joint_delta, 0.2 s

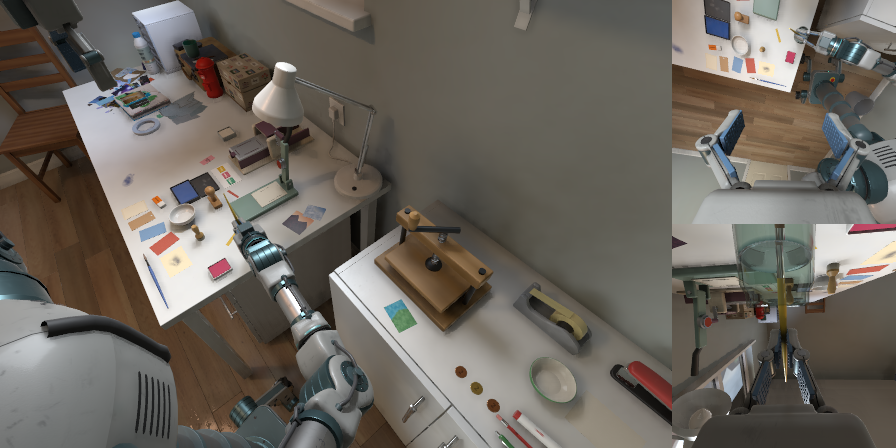R joints 43 -8 -79 70 42 -17 -3, 416 341 72, 25 91 -34, -96 27 0, 7. L joints 7 124 22 107 132 -103 27, 317 399 506, 0 0 -100, 0 -100 0, 96. Torso joints 405. Base. Camera 186 -251 752, 45 44 -78, 65 -76 -5

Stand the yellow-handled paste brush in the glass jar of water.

R502499499498502500500515 B500500500
